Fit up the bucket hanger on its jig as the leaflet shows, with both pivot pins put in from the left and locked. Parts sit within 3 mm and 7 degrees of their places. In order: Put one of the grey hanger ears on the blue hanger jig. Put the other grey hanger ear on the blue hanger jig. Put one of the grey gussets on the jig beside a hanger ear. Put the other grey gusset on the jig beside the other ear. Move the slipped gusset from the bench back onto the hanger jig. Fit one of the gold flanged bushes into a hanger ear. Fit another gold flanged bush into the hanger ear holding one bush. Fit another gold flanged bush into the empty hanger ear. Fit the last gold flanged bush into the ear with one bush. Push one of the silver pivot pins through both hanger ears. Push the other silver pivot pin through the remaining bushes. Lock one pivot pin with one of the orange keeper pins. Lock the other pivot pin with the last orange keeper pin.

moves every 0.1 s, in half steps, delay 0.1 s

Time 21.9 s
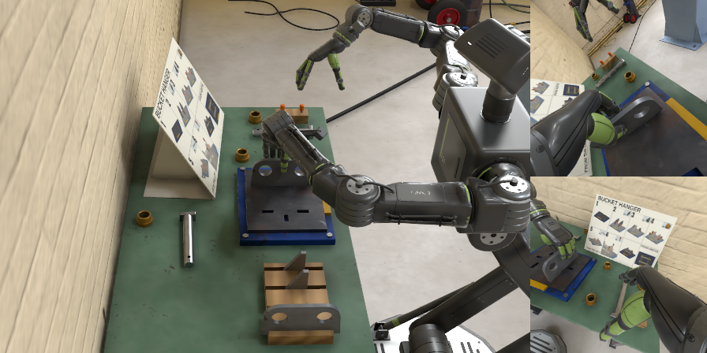C539 R550764687502591458400500495096t515488623i521606624m504606625r487607622l472604602e644743719 L522787622500600500492500400004t516464624i523444625m505445624r488446621l473446608e557744534

hold
L502492499
L501492497
hold
hold
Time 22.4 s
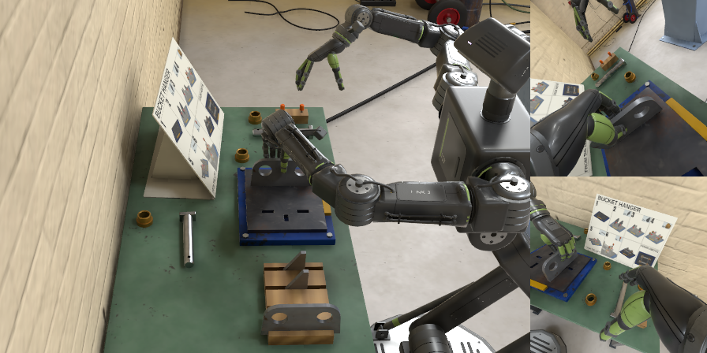C539 R549764687502591458400500495096t515488623i521606624m504606625r487607622l472604602e644743719 L522787622501600499492499400004t516464624i523444625m505445624r488446621l473446608e557743534

hold
hold
L503492498
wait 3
Li497517492r501502500
hold
hold
